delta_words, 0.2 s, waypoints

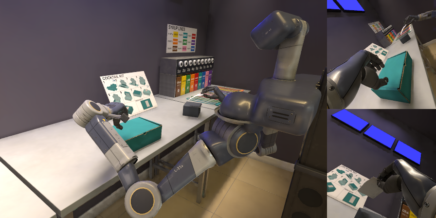R 272 307 1300, -92 21 34, -19 -98 7, 0, tips 15 42 123, 22 52 125, 4 53 125, -12 53 121, -28 49 109. L -157 324 795, 14 82 56, -20 57 -80, 30, tips 15 -24 124, 21 -70 125, 4 -69 125, -12 -70 122, -28 -72 109. Base. Camera 1368, 1 31 95, 100 -4 0

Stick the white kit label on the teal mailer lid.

R left 4 up 1 near 7 tipaway 0t502514495i499491496m500496498r500499499l500500500 L right 0 tipaway 0 close 1t499500500i500500500m500499500r500499500l500500500 B500500500
